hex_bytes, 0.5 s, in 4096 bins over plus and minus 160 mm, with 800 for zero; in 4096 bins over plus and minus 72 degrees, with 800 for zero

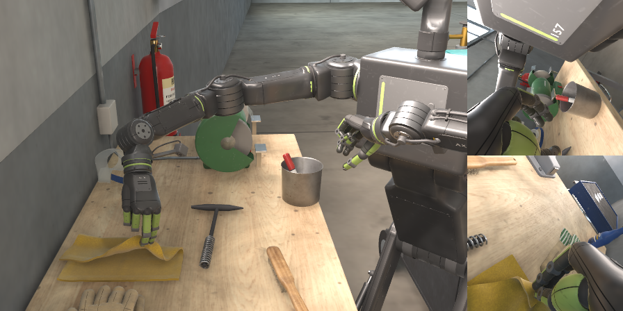R -194 565 915, -13 99 -8, 36 -3 -93, 0, tips 16 42 125, 24 48 125, 5 54 126, -10 43 56, -22 42 51. L 243 430 1023, -48 82 31, -3 33 -94, 34, tips 16 -22 125, 24 -71 126, 6 -71 125, -10 -40 66, -22 -39 60. Camera 648, -1 38 92, 100 2 0

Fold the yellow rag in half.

96888BA0C7DC75E5B4FFF8008008008008008008008008008008008008008008007FF804800800800800A46800800800800800800800800800800800800800800800
